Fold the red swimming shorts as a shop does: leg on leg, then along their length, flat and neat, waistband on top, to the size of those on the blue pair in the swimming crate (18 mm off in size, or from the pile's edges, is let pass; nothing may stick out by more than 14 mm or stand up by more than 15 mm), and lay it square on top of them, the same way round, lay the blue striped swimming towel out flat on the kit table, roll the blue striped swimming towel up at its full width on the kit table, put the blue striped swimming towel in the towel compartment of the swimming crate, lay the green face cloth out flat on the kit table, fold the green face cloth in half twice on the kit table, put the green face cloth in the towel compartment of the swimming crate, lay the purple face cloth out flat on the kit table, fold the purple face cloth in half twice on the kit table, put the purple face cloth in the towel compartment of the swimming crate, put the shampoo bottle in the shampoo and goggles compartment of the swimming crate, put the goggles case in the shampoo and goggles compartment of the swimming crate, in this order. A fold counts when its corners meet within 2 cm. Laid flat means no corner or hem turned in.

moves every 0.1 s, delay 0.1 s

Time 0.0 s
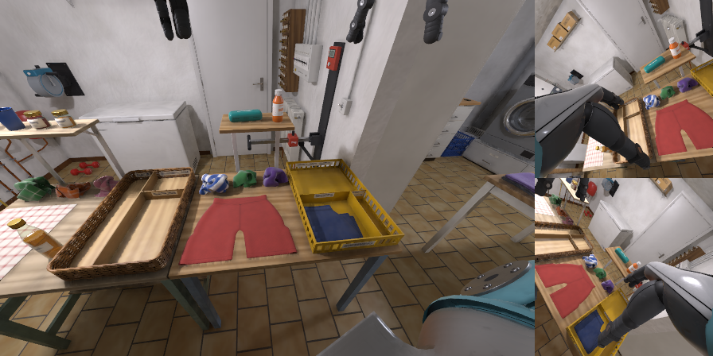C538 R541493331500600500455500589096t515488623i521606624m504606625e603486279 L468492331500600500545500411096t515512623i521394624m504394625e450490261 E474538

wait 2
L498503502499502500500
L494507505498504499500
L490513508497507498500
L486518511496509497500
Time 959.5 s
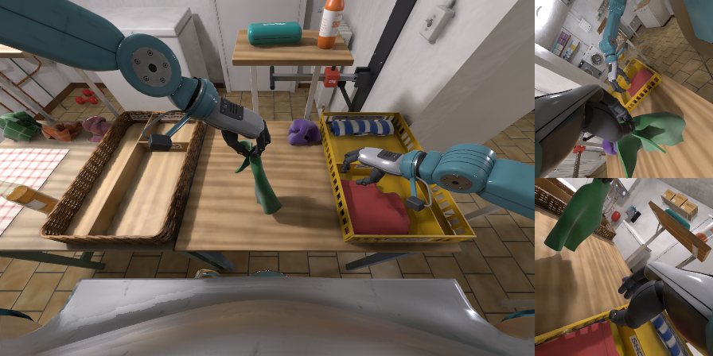C557 R561603323487598516437480575035t515522624i521572625m504572625e632546248 L489572318507599515400507496002t517461623i520445624m504443624e408487286 E500557

hold
hold
hold
hold
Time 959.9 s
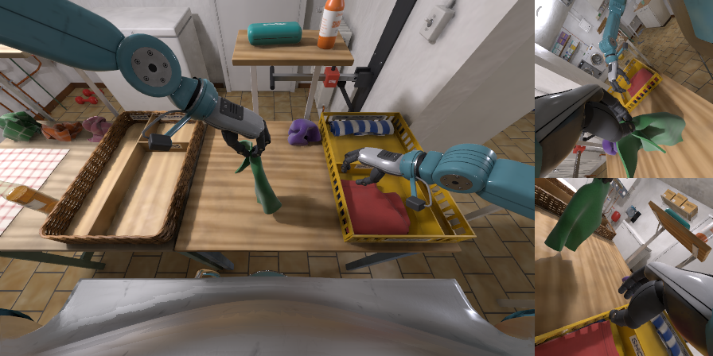C557 R561603323487598516437480575035t515522624i521572625m504572625e632546248 L489572318507599515400507496002t517461623i520445624m504443624e408487286 E500557

hold
hold
hold
hold
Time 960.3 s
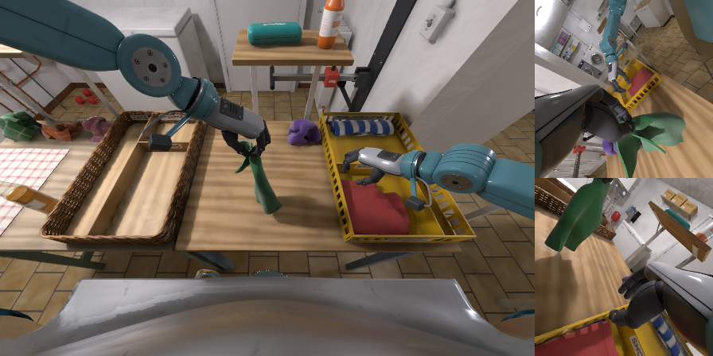C557 R561603323487598516437480575035t515522624i521572625m504572625e632546248 L489572318507599515400507496002t517461623i520445624m504443624e408487286 E500557

hold
R485505497497502505500t500499500i500501500m500501500
R471509493493504510500t500498500m500502500
R466511492491504511500t500498501
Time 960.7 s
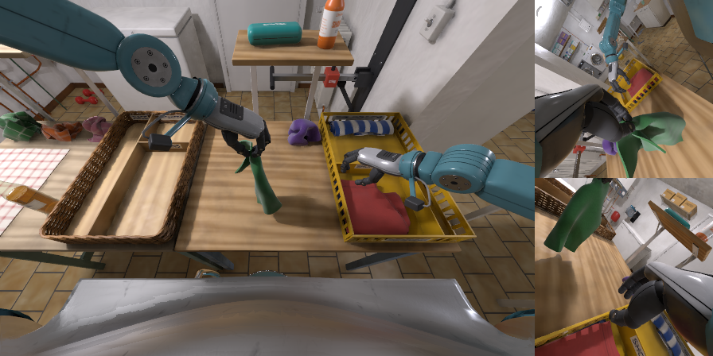C557 R558603323485598514438479576035t515522624i521572625m504572625e632548249 L489572318507599515400507496002t517461623i520445624m504443624e408487287 E500557

R468510493490504511500i500501500
R469510493490505511500m500501500
R471509493491505512500t500499500i500501500m500501500e490520508
R473508494491505512500i500501500
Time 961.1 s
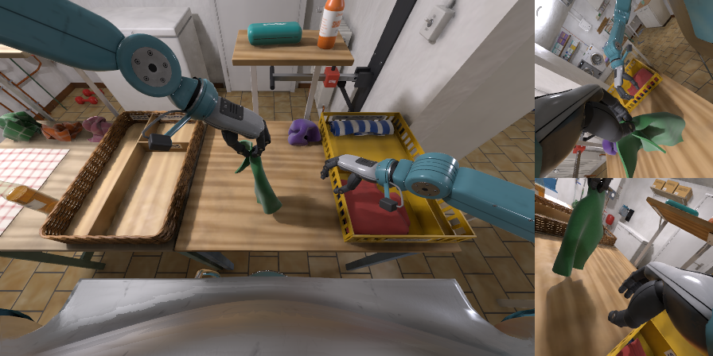C557 R544608319469595502447481583039t515520625i521573625m504574625e627559252 L489572318507599515400507496002t517461623i520445624m504443624e408487286 E500557

R475508495491504511500t500499500i500501500m500501500
R477508494491504511500t500499500i500501500
R479508495491505512500t500499500i500501500m500501500
R481508495491505512500t500499500i500501500m500501500
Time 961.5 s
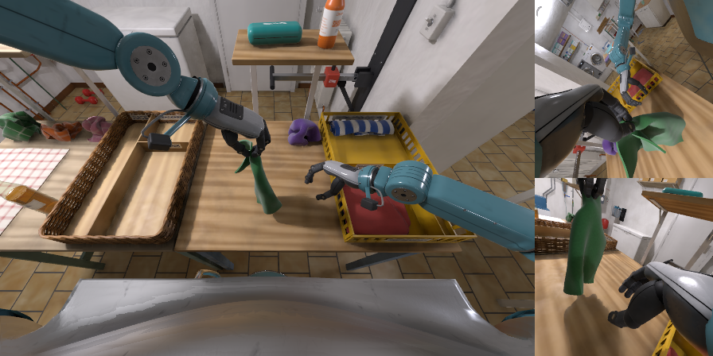C557 R532610316454588492455484588041t515519625i521575625m504575625e623566255 L489571318507599515400507496002t517461623i520445624m504443624e408487286 E500557

R482506496491504511500t500498500i500501500m500501500
R485506497491504511500i500501500m500501500
R486505497491505511500i500501500m500501500
R488506497491505511500i500501500m500501500
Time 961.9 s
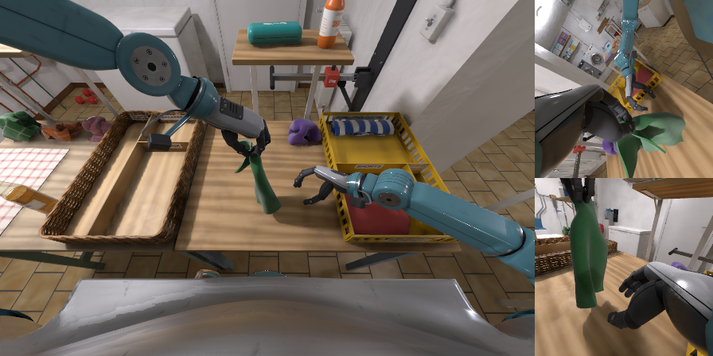C557 R524613314439578484464490593043t515518625i521576625m504576625e620572254 L489572318507599515400507496002t517461623i520445624m504443624e408487286 E500557

R490505498491505511500t500499500i500502500m500501500
R493504498491505512500i500501500m500501500
R495504498491505512500t500498500i500501500m500501500
R497504499491504511500m500501500
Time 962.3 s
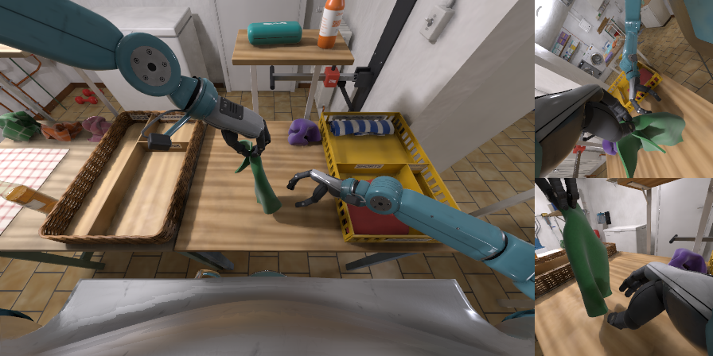C557 R519614313426564480472498596045t515517625i521577625m504577625e617576253 L489572318507599515400507496002t517461623i520445624m504443624e408487286 E500557

R498502500492504510500t500499500
R499501500495503507500
hold
hold
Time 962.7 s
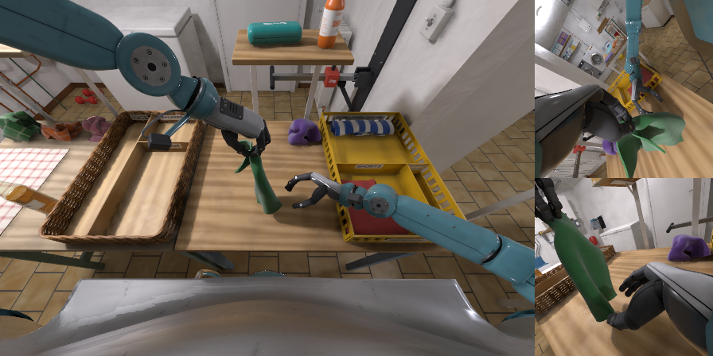C557 R518615312416550478477505597047t515516625i521578625m504578625e617576253 L489572318507599515400507496002t517461623i520445624m504443624e408487286 E500557

hold
hold
R492505498
R484509496
R481511495
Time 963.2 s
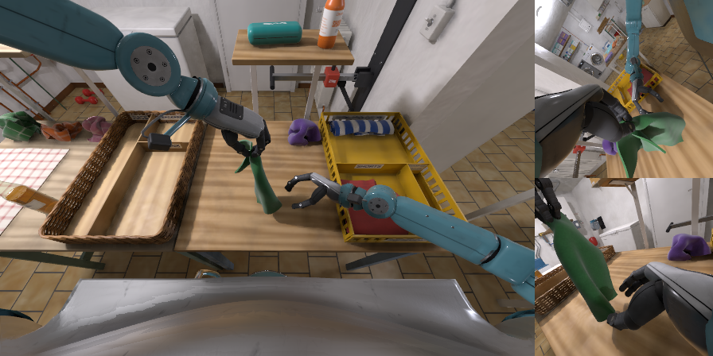C557 R517616312416550478477505597047t515516625i521578625m504578625e616577253 L489572318507599515400507496002t517461623i520445624m504443624e408487286 E500557

R484510496
R487508497
R490506497
R493504498
